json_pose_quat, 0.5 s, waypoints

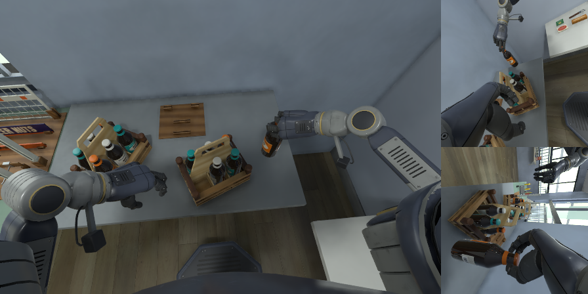R 466 -226 310, 70 10 -70, -14 99 -1, 19, tips 15 28 124, 25 64 126, 6 61 125, -10 43 56, -22 42 51. L 273 152 333, -1 0 -100, -53 85 0, 42, tips 15 -18 124, 24 -75 125, 6 -75 125, -10 -41 66, -21 -40 60. Base. Head -6 60. Camera 99 -8 855, 49 -5 -87, -10 -99 0
{"right": {"position": [0.466, -0.226, 0.310], "rotation": [0.383, -0.068, 0.921, 0.025], "gripper": 0.019, "thumb": [0.015, 0.028, 0.124], "index": [0.025, 0.064, 0.126], "middle": [0.006, 0.061, 0.125], "ring": [-0.010, 0.043, 0.056], "little": [-0.022, 0.042, 0.051]}, "left": {"position": [0.273, 0.152, 0.333], "rotation": [0.002, 0.276, -0.961, -0.002], "gripper": 0.042, "thumb": [0.015, -0.018, 0.124], "index": [0.024, -0.075, 0.125], "middle": [0.006, -0.075, 0.125], "ring": [-0.010, -0.041, 0.066], "little": [-0.021, -0.040, 0.060]}, "base": [0.000, 0.000, 0.000], "head": [-0.100, 1.050]}

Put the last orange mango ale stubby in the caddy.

{"right": {"position": [0.361, -0.110, 0.315], "rotation": [0.380, -0.140, 0.913, 0.056], "gripper": 0.005, "thumb": [0.018, 0.053, 0.115], "index": [0.022, 0.047, 0.120], "middle": [0.006, 0.051, 0.121], "ring": [-0.011, 0.043, 0.056]}, "left": {"thumb": [0.016, -0.018, 0.124], "index": [0.024, -0.076, 0.126], "ring": [-0.010, -0.041, 0.065]}, "head": [-0.102, 1.049]}
